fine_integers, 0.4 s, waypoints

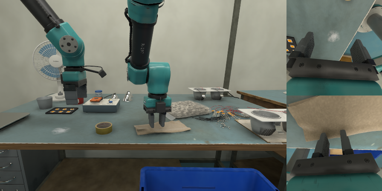R 704 -45 41, 0 0 -100, 71 -71 0, 30. L 560 230 132, 0 0 -100, -82 -57 0, 90. Camera 223 -285 277, 82 52 -23, 53 -85 1
70422,-4452,4085,-29004,-12037,-10,2992,56045,22954,13220,-27855,14523,29,9027

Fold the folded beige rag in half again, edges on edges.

68118,-1736,4094,-29029,-11960,-20,2992,56105,22943,13196,-27914,14647,-121,9027
